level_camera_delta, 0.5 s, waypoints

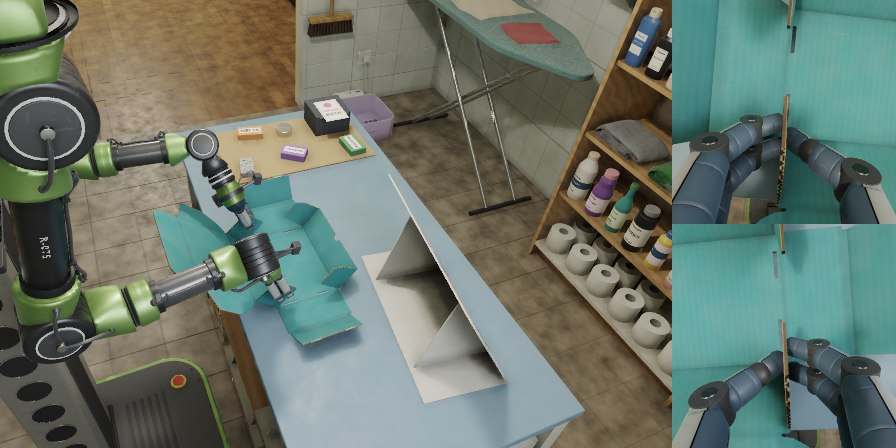R -68 960 786, 30 94 15, 42 1 -91, 0, tips 0 -5 144, 12 8 146, -12 7 146. L -165 961 996, 31 94 14, 42 0 -91, 0, tips 0 6 144, 12 -7 146, -12 -7 146. Base. Camera 1025, 4 69 72, 100 -6 0

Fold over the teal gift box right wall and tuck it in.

R540520519468500567500t500528481i500476487m500477487 L541520518468500568500t500472482i500523487m500522487 B500500500
